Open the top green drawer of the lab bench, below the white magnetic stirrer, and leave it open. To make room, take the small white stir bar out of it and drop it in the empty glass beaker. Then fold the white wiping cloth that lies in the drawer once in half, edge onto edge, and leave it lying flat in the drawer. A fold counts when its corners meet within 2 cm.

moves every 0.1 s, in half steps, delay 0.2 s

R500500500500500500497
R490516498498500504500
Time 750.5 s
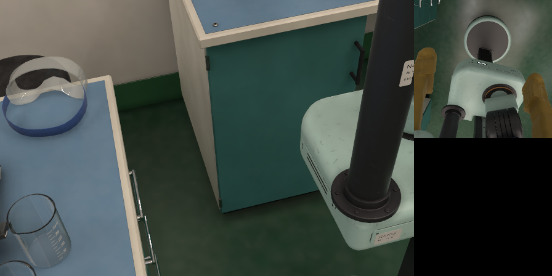C545 R531592440500600501597500525100e561559408

R471544495498500510495
R460560492498500514505
R456562490497500516490
R456560490497500516497
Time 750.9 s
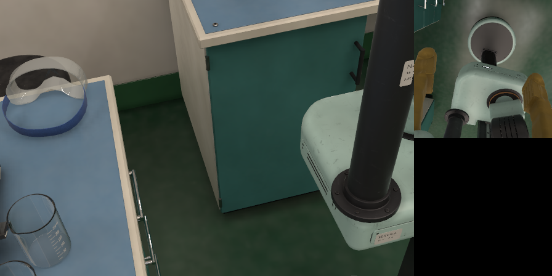C545 R528598440496600500597504525098e561559407

R456560490497500516494
R456562490497500516500
R458564491499500517491
R460566492499500517500
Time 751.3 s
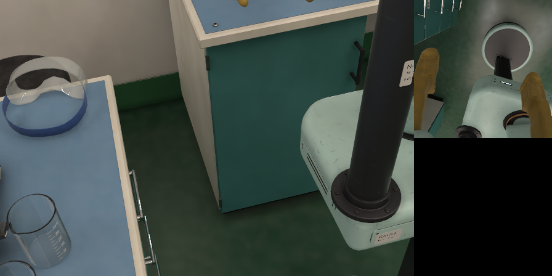C545 R518611437485599497596515525093e563558405

R460564492497500516495
R460564490497500516500
R462564491496500518497
R460562490496500518500
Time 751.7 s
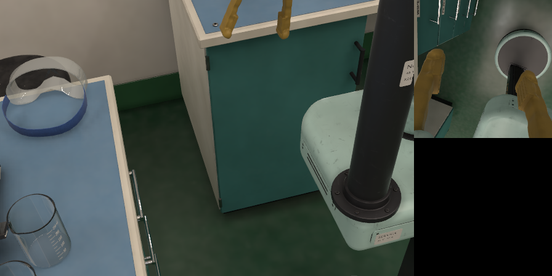C545 R510625435475597495594526524084e561558405

R457562493497500516497
R455562492497500516500
R456562490499500517500
R460562490499500517500
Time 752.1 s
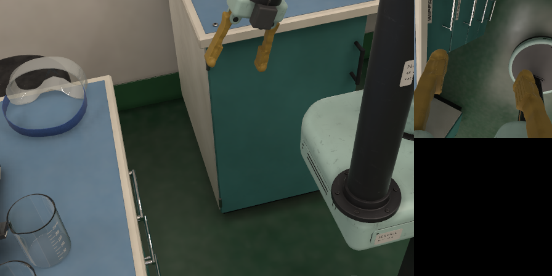C545 R501639433464593492590537523078e557560409

R464560492497500516495
R461560493497500516500
R457562493497502516497
R455564492497502516500
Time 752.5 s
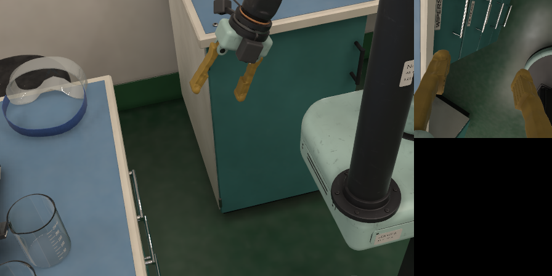C545 R493652431454588489585547523073e549564414

R456566495497500516500
R468548498498500513500
R485522499501500507500
hold
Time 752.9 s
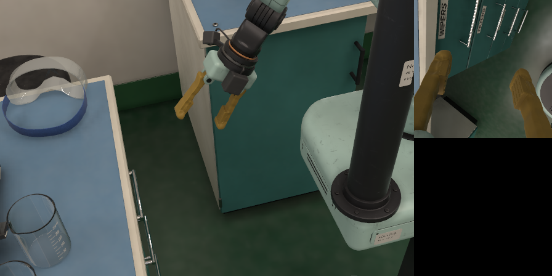C545 R484666429445583487580556521070e539573421

hold
hold
R483522499498500510495
R467542495496500518489
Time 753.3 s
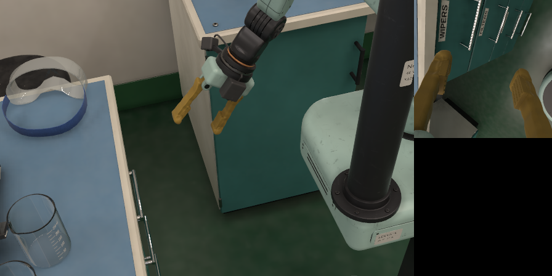C545 R483667429444582488579558521070e537575422

R462552495496500522500
R462552495495500524484
R461554495495502524500
R461554493495502524485
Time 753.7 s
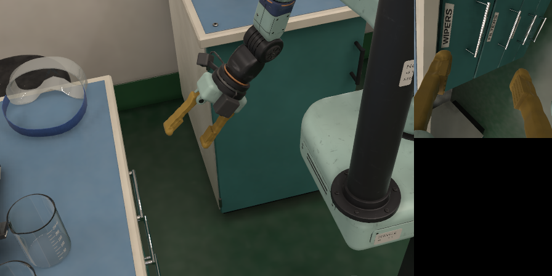C545 R477675428434574485572567519070e532583425

R461554493495500524500
R461554493496500522494
R460554492496500522500
R460552492495502524495
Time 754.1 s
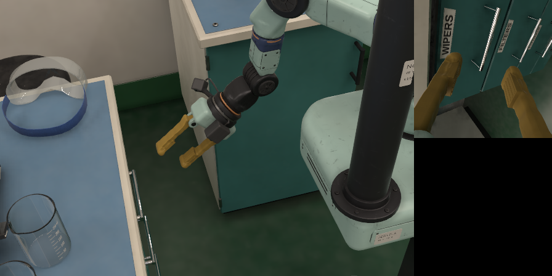C545 R468687427423561483559579516045e526599429

R460552492495502524500
R464548492496500522500
R479530492498500514500
hold
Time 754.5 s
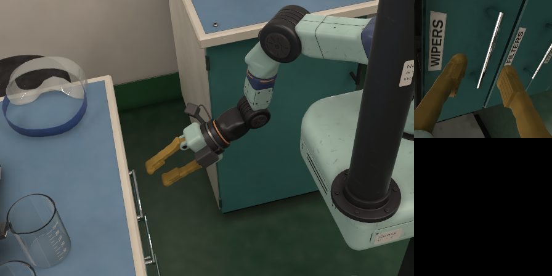C545 R459698425414547481545588513038e524619428

hold
hold
hold
hold
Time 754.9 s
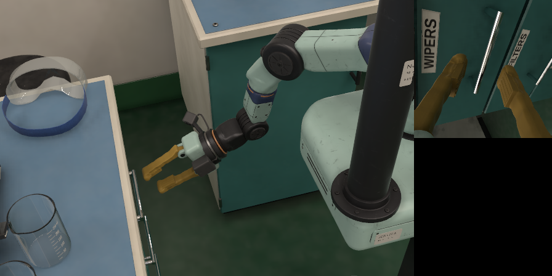C545 R458701424412543481542590512038e524627427

Re499498502
Re496498503
Re494496504
R500498500e494496504
Re496496505
Re496498503
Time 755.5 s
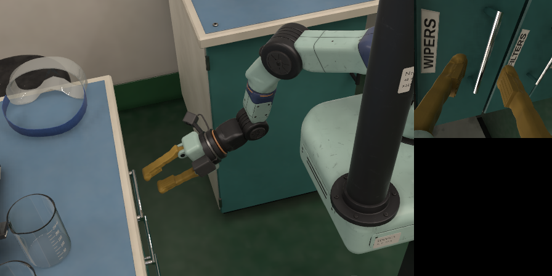C545 R458701424412543481542590512038e524627427

Re498500504
Re497500501
R500500500
Re499504502
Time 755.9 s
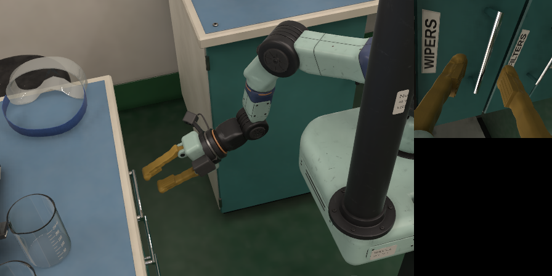C545 R458701424412544481542590512038e523626428

hold
R500502500e502504501
R500502500e503502499
Re503502499
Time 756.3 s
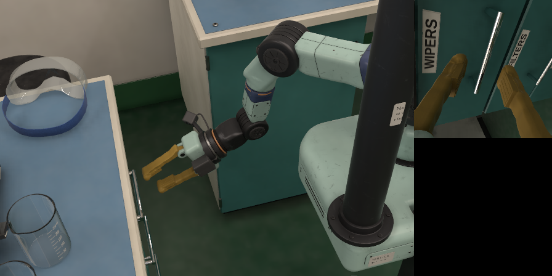C545 R458701424412543481542590512038e523626428

R500500500
hold
hold
hold
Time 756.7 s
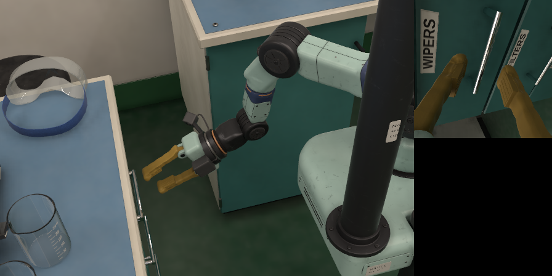C545 R458701424412544481542590512038e523626427

R500500500
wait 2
R498502499
R494504499
R490506498
